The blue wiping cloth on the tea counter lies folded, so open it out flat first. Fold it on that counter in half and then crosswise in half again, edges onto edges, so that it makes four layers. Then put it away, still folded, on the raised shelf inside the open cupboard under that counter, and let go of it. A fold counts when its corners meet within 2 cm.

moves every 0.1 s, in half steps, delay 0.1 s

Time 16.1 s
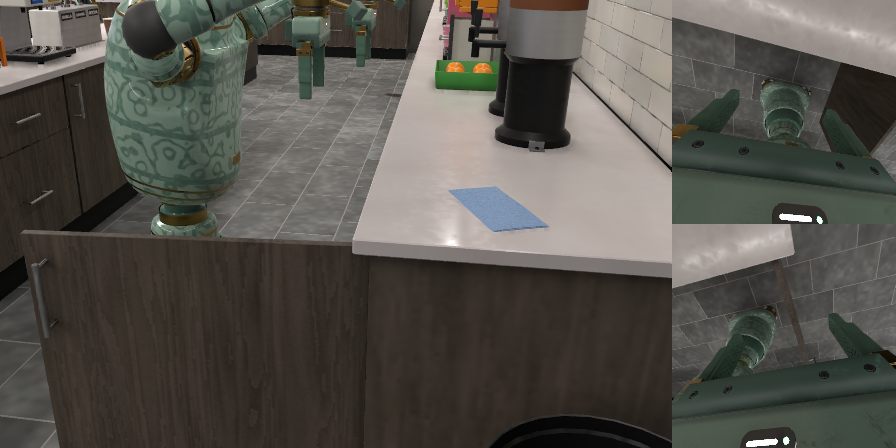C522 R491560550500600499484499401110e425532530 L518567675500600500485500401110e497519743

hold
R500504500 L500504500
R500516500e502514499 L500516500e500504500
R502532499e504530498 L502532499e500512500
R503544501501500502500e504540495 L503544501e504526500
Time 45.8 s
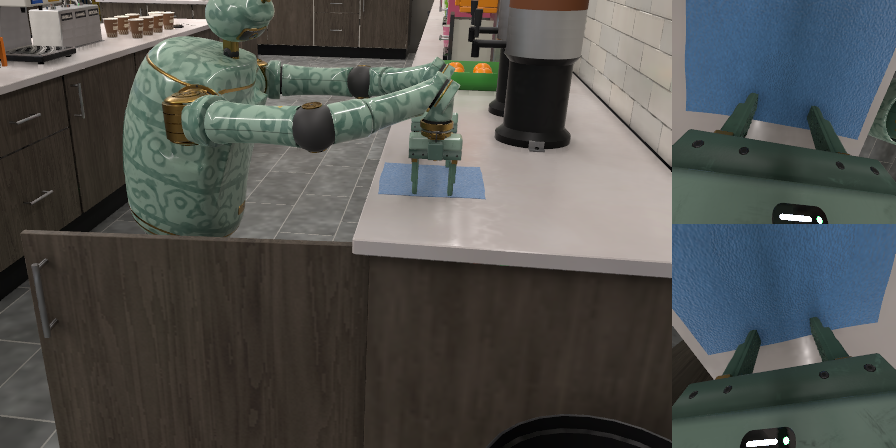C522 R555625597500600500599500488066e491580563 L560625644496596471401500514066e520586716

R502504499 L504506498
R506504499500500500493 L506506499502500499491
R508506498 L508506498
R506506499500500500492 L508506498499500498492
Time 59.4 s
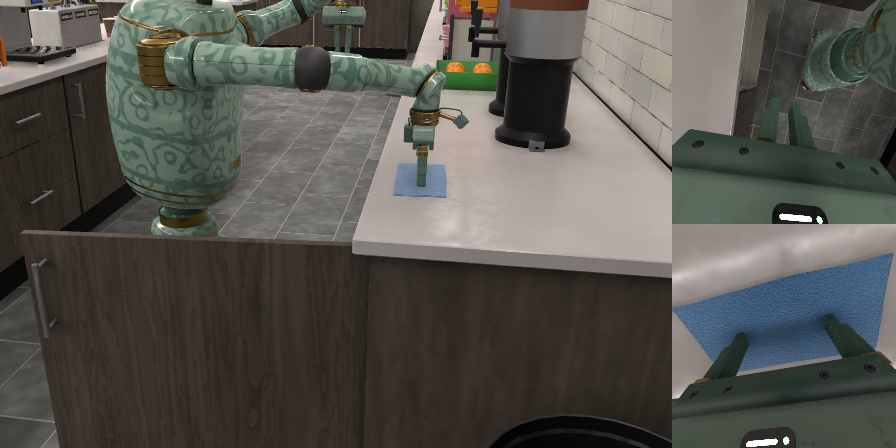C522 R552625622501600500487500401100e488556588 L505570714496596471401500515014e473543787

R499506498500496500500
R496504493500484500500
R493506488501472502500
R494506485501468502500
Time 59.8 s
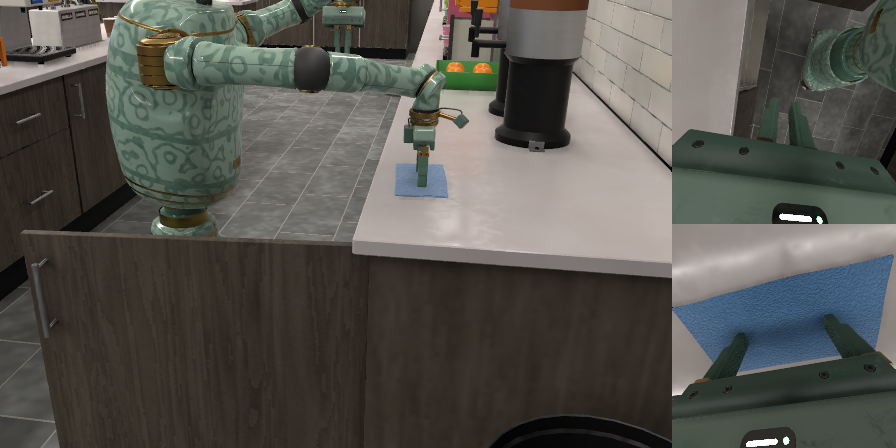C522 R551625621501600500498500400100e488557587 L505570714496596471401500515014e473543787

R494506485500468500500
R494506485500466500500
R493506483501466502500
R493506483501468502500
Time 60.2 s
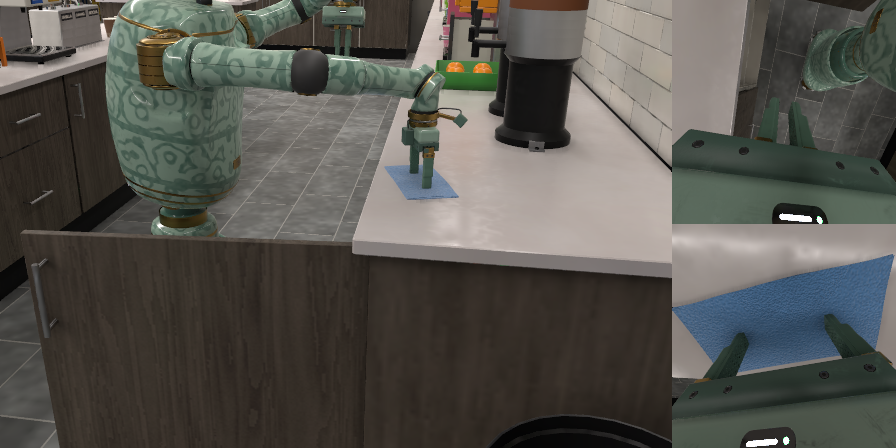C522 R550625619501600500518500402100e487557584 L505570714496596471401500515014e473543787

R492506486500468500500
R492506486500466500500
R493506483501466502500
R493506483499468503500
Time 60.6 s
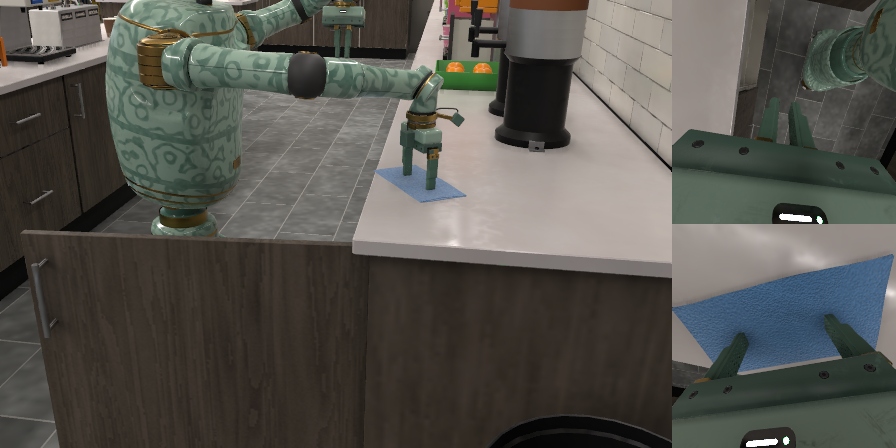C522 R549625616501600500544500410100e486559580 L505570714496596471401500515014e473543787

R494506485498468501500
R494506485500468500500
R493506483501466502500
R493506483501466502500
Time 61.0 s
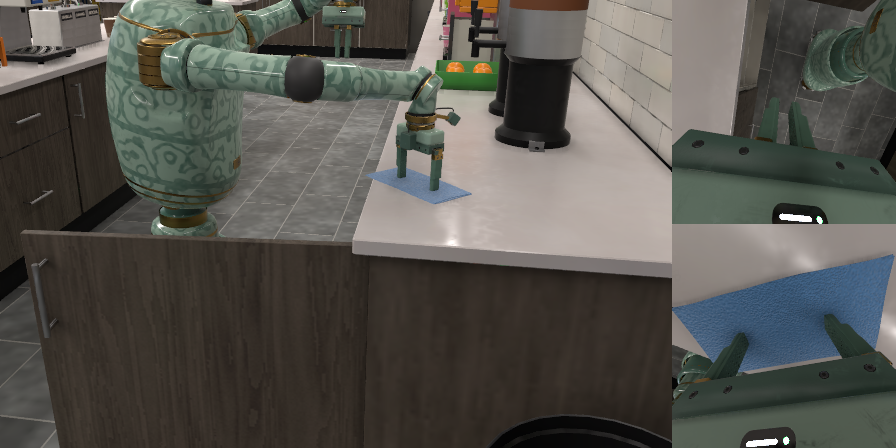C522 R548625613501600500561500421100e485560578 L505570714496596471401500515014e473543787

R492506486498468501500
R492506486498468501500
R493506483501466502500
R493506483501468502500
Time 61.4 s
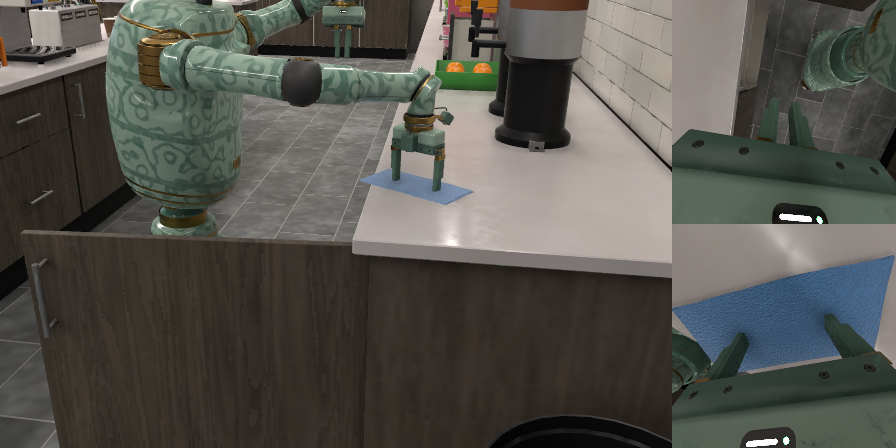C522 R547625610501600500578500437100e484561575 L505570714496596471401500515014e473543787

R493506483498468501500
R494506485498466501500
R492506486500466500500
R492506486500468500500
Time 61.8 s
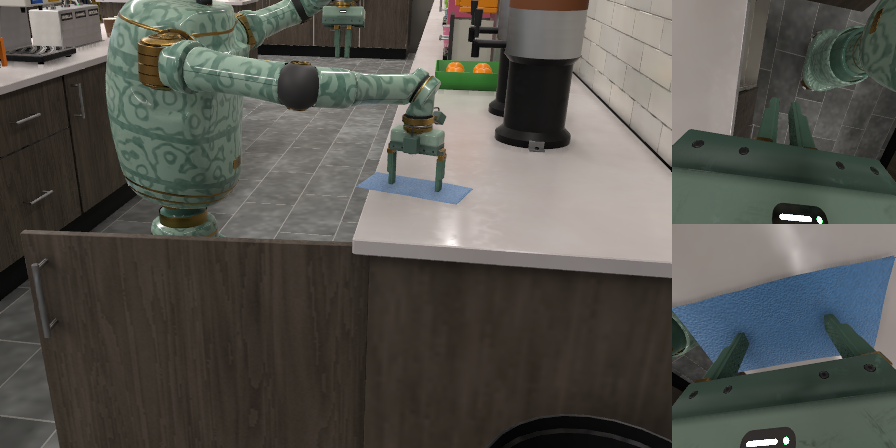C522 R546625607501600500592499460100e482562571 L505570714496596471401500515014e473543787

R493506483498468501500
R493506483498466501500
R492506486498470501500
R495506491
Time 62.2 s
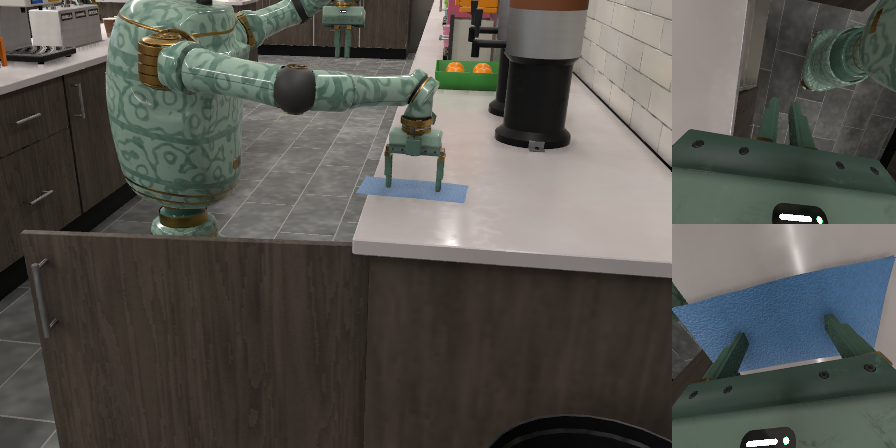C522 R545625604500600500598500480100e481563569 L505570714496596471401500515014e473543787

R498506496500494500500
hold
hold
R487476500
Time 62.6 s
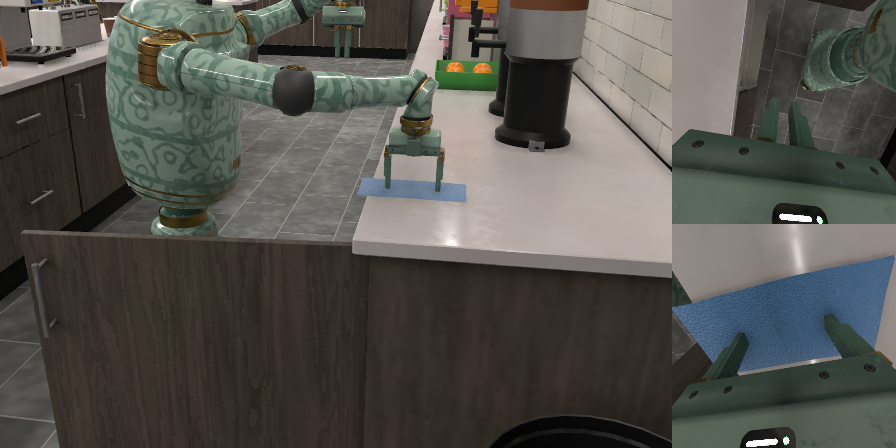C522 R545625604501600500599500484100e481564568 L505570714496596471401500515014e473543787

R473454501497500499493
R465456503493502488500
R459472504489502476490
R455484504487502468500
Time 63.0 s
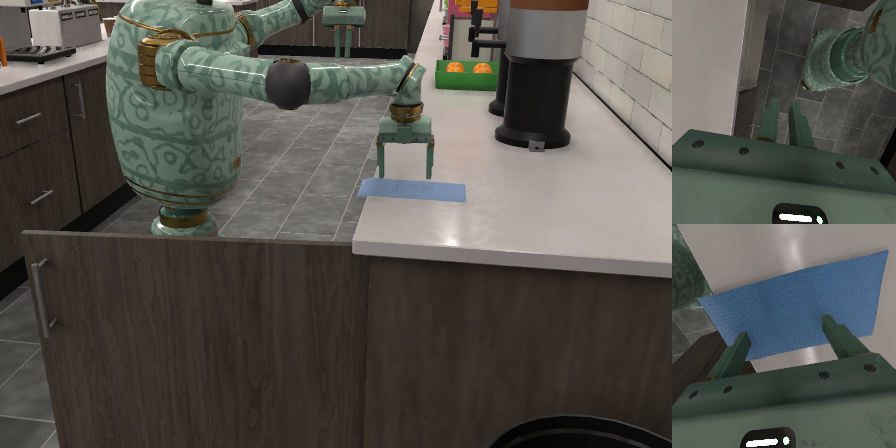C522 R539618605507600497598493484086e478559563 L505570714496596471401500515014e473543787

R453488505486502466493
R451490506487504468500
R453488505487504468493
R453488505487504468500
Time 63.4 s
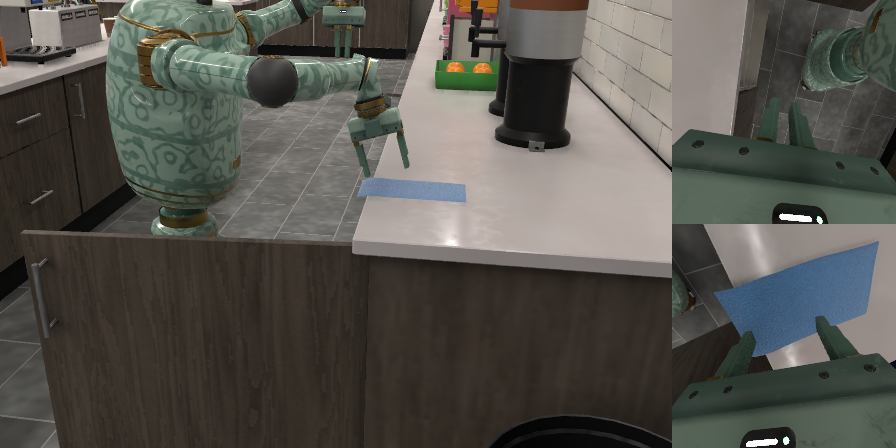C522 R529615606531594487593467483072e472557554 L505570714496596471401500515014e473543787

R453488505484502467492
R454488507484502467500
R455492506487504468495
R460500506487504468500
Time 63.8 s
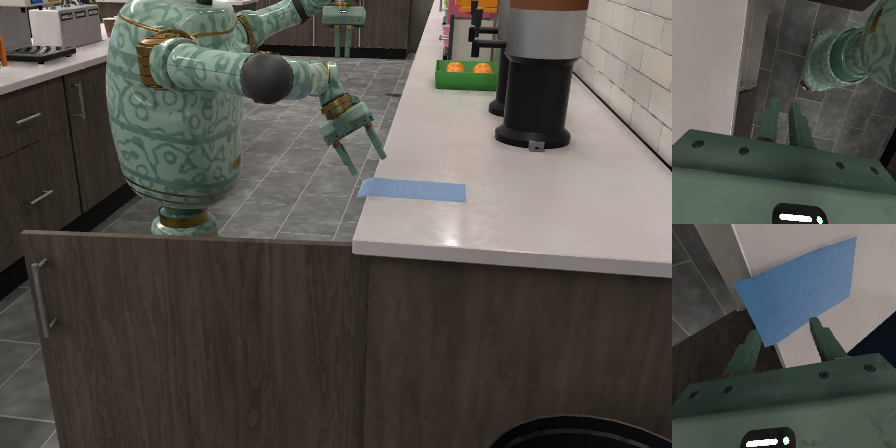C522 R518612607555580476580441487060e470554551 L505570714496596471401500515014e473543787

R466508505488504466500
R474518503491502466500
R479528503492500465500
R483536502494500464500
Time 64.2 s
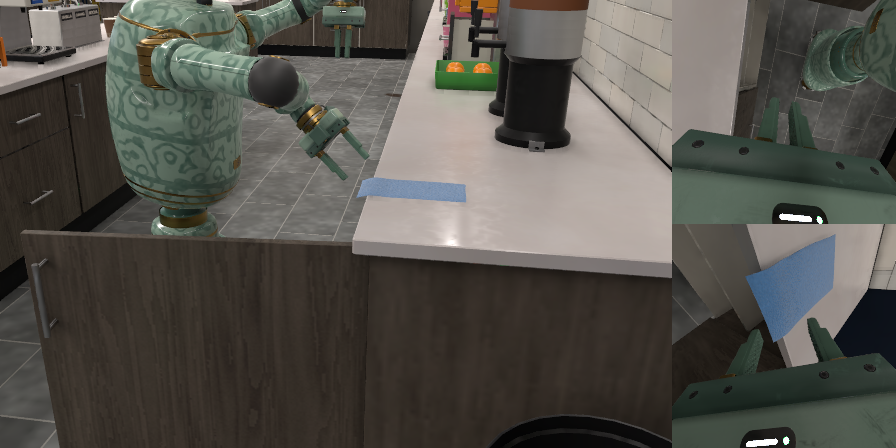C522 R513615608571564470564424490060e472557554 L505570714496596471401500515014e473543787

R485540501494500464500
R488540502494500464500
R488538502495500466500
R489524501497500479500
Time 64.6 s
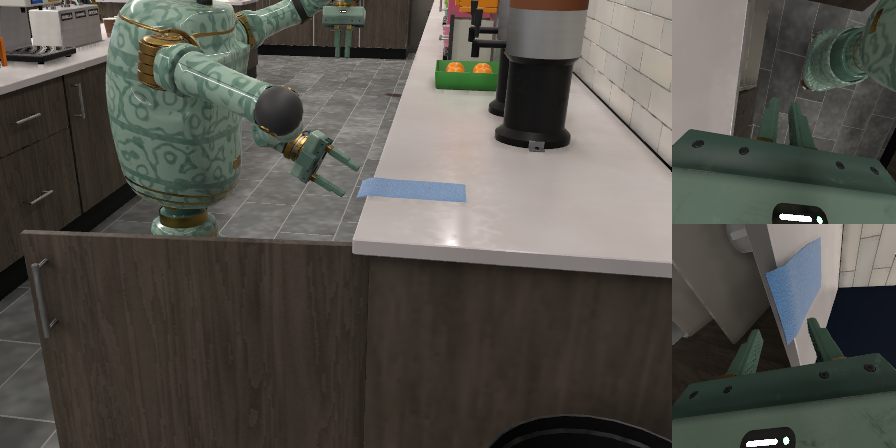C522 R510624609585542468542410493060e474571559 L505570714496596471401500515014e473543787

R495508498498500492500
hold
R500500500
R502500499
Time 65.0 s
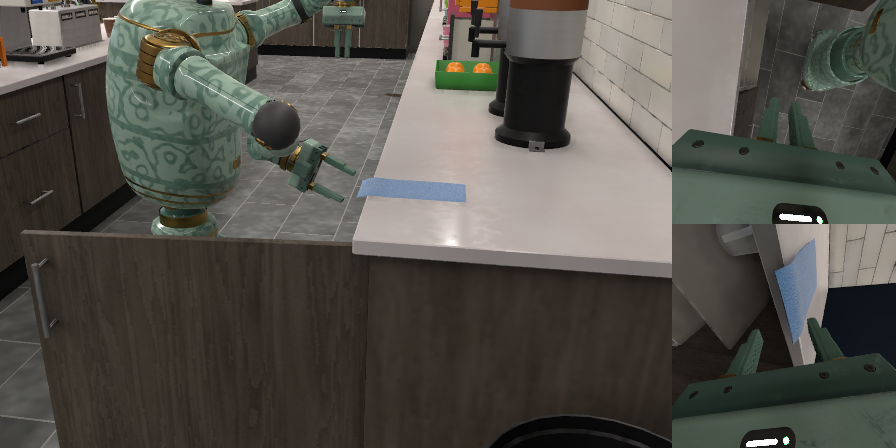C522 R509626609588536468536407495060e472578560 L505569714496596471401500515014e473543787

R513500500
R526500497
R532500496
R532500496500500500497
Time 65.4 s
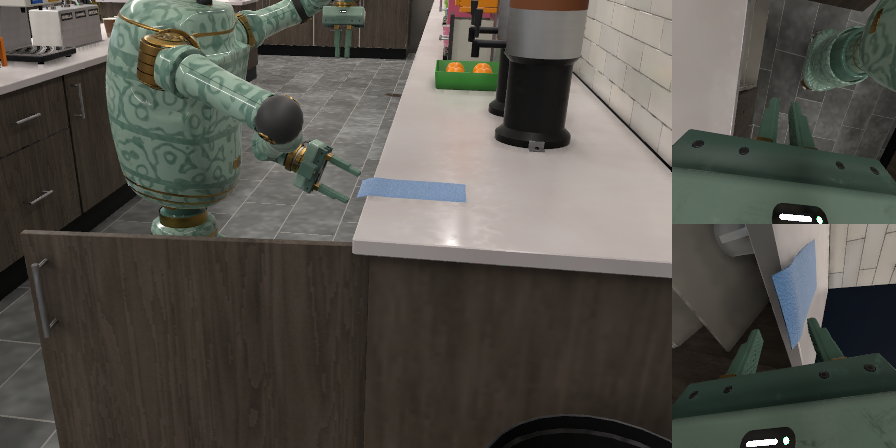C522 R513626608588536468536407495060e474576561 L505570714496596471401500515014e473543787

R530500497
R526498497500500500464
R515496499
R506494499500500500472
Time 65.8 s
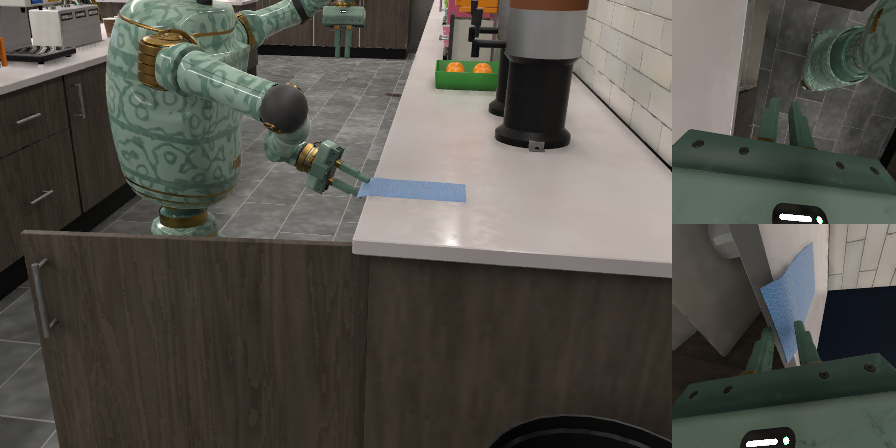C522 R519626608588536468536407495022e476571562 L505570714496596471401500515014e473543787

R502492499
R496500500
R497500499e503492501
R497498499
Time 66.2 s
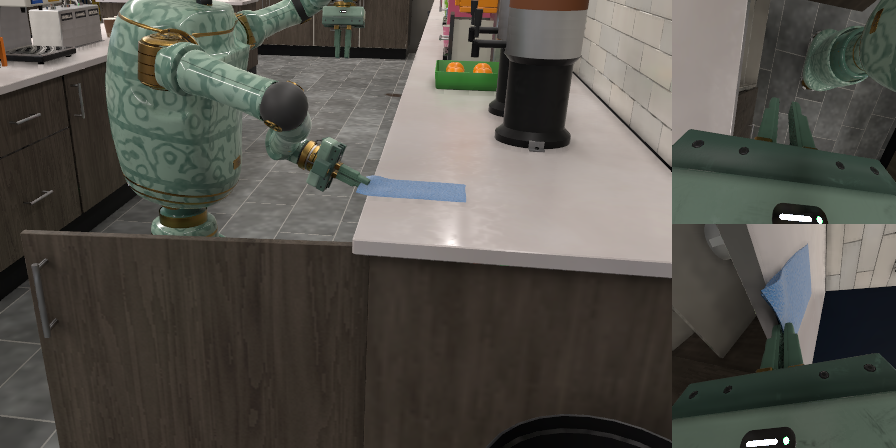C522 R520624608588535468535407495003e476570562 L505570714496596471401500515014e473543787

R497496499501500502500
R498492501
R500494500
hold
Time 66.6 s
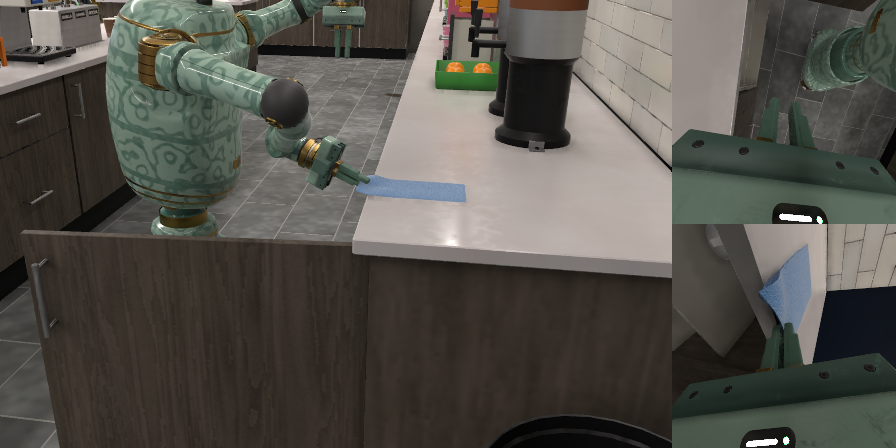C522 R520623608588536468536407494003e476568562 L505570713496596471401500515014e473543787

hold
hold
R504480498502500508500
R510460497503500519500
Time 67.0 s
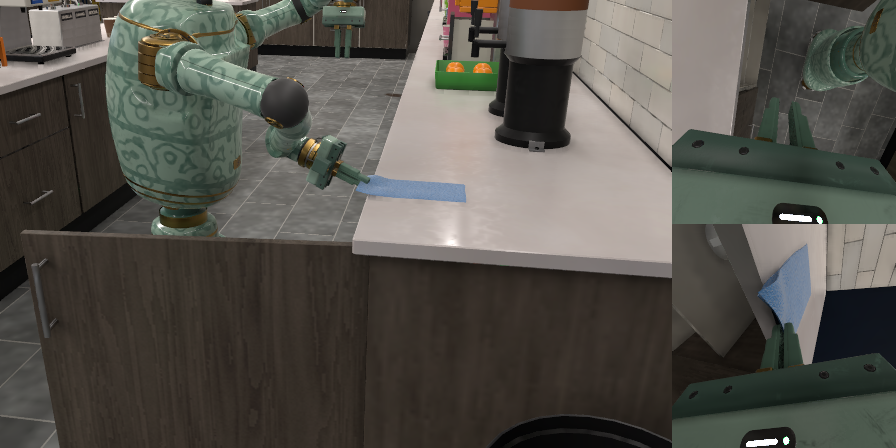C522 R520623607587536468537407494003e476568562 L505570713496596471401500515014e473543787

R519450497504500525500
R527452495505500529500
R534456495505500534500
R538458495506500536500
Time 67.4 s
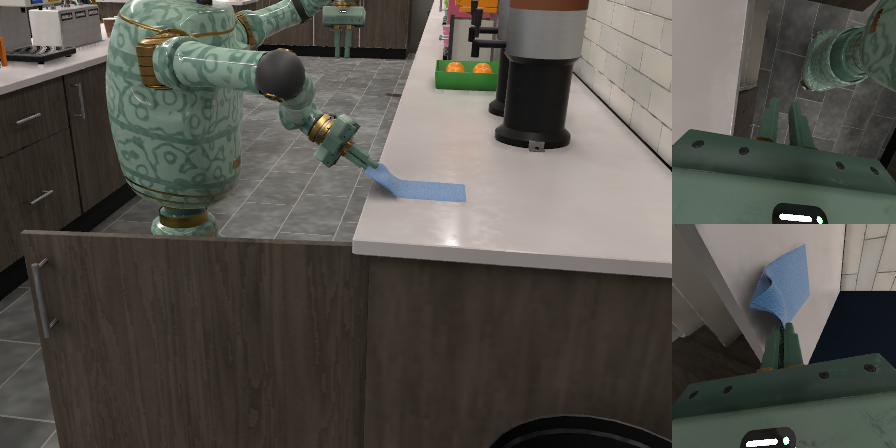C522 R526612606577556469556418491003e474551557 L505570713496596471401500515014e473543787

R542462493507500537500
R545470494507500537500
R549480494506500536500
R553488494508500535500
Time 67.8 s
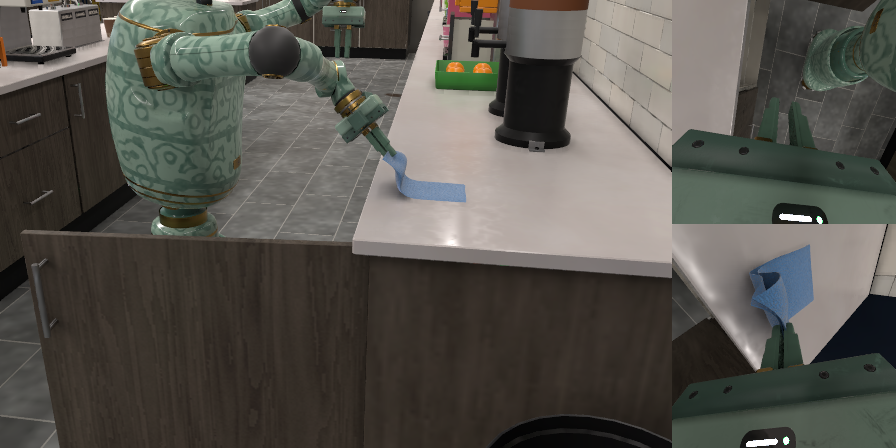C522 R534606605561574471574434488003e473544556 L505570713496596471401500515014e473543787

R553494494508500535500
R553496492506498536500
R551504493506498531500
R549512494505500527500
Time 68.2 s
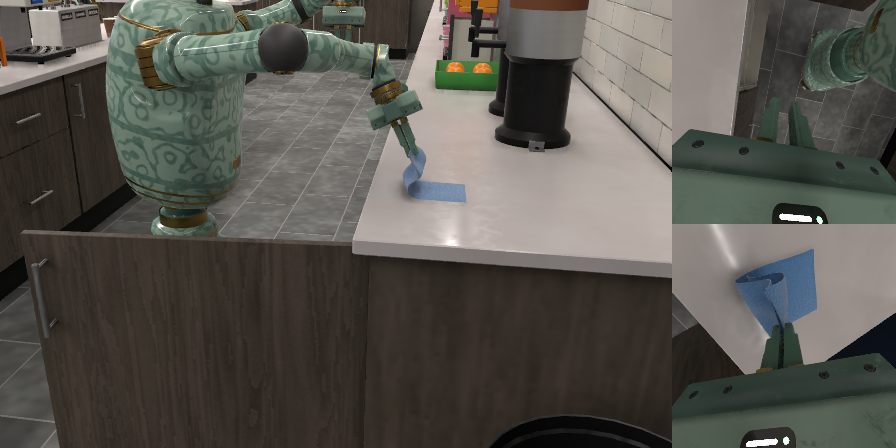C522 R546605603539589475589457486003e476543562 L505570713496596471401500515014e473543787

R546522493503500521500
R546528493502498517500
R544532492501500515500
R541534491501500515500
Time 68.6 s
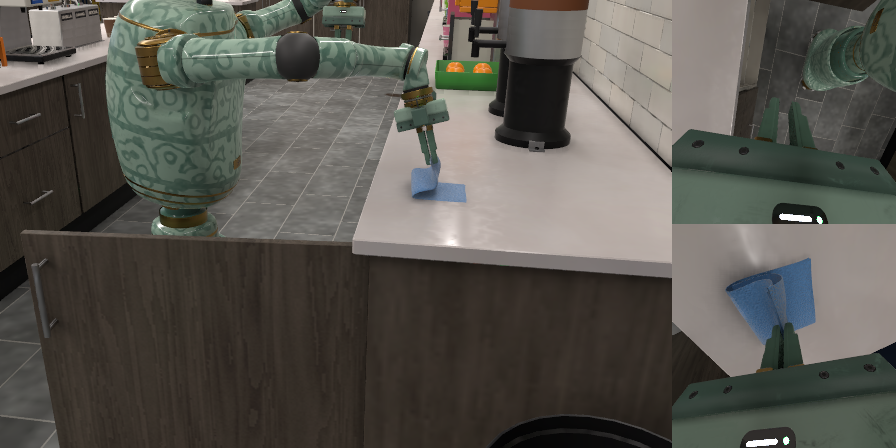C522 R556610602524595479595472484003e482548571 L505570714496596471401500515014e473543787

R533534493500500512500
R527534495498500505500
R522532495499500503500
R519530494500498504500
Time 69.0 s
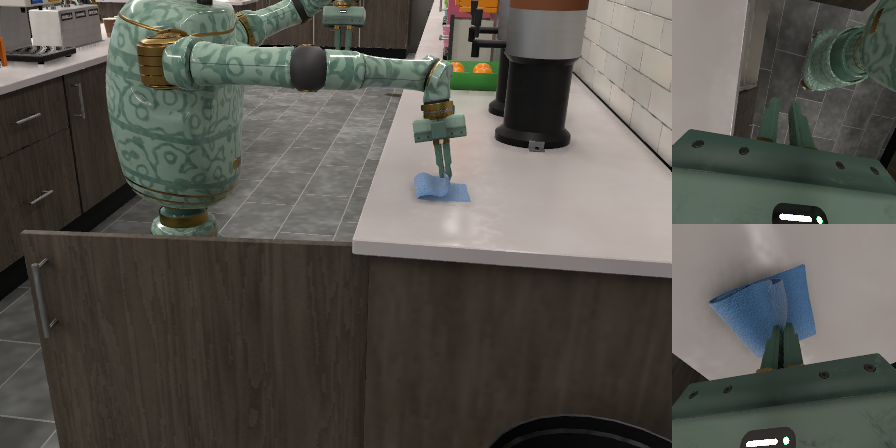C522 R563617601516597480597480484003e487555583 L505570714496596471401500515014e473543787

R511520496
hold
hold
hold
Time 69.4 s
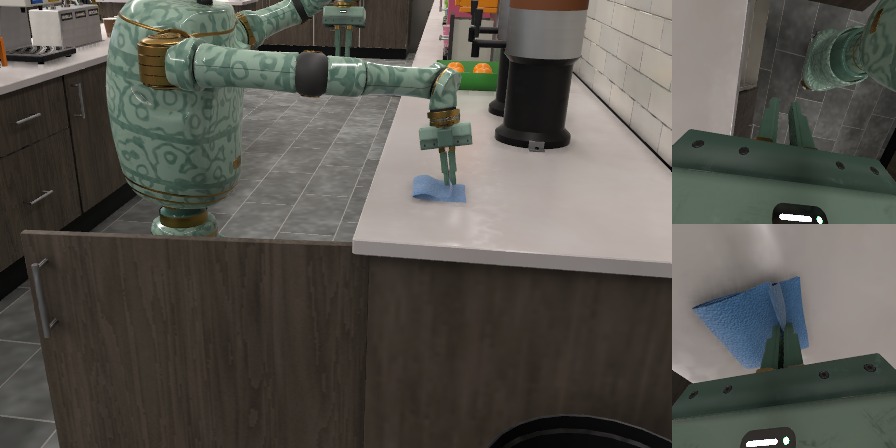C522 R565621601515597480597482485003e488559589 L505570714496596471401500515014e473543787

hold
R500500500499502498510
R502498499499502498519
R504496498499500498500
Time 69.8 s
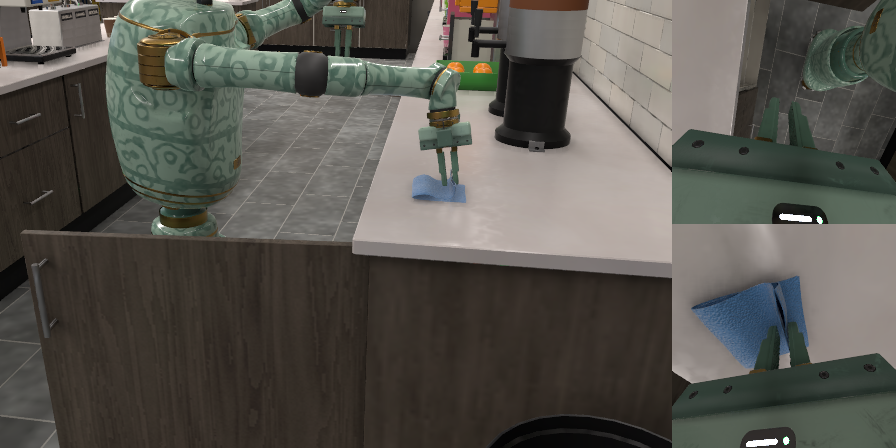C522 R565621600515597479597481484022e488559589 L505570714496596471401500515014e473543787

R509496500497500495500
R520496496495500482500
R528492494495500471500
R527480495497500470500e493478463
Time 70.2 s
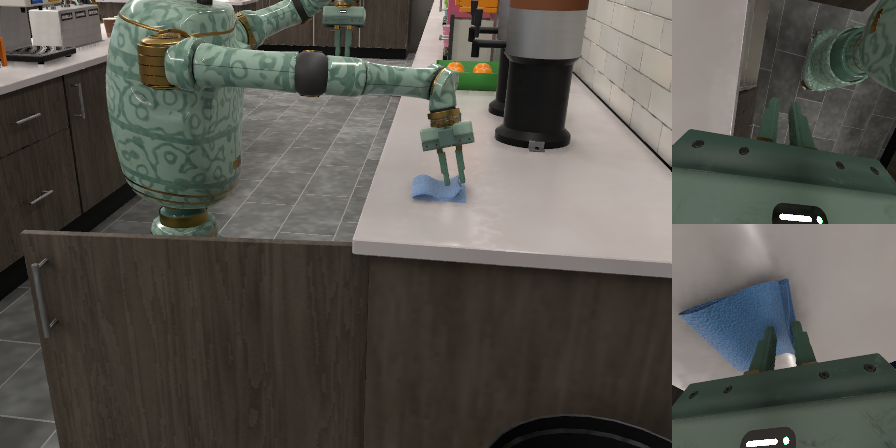C522 R569620600524594477595473485022e488559588 L505570714496596471401500515014e473543787

R519464497496500477500
R504450500499500489500
R488448502504500503509
R474462503511498517500
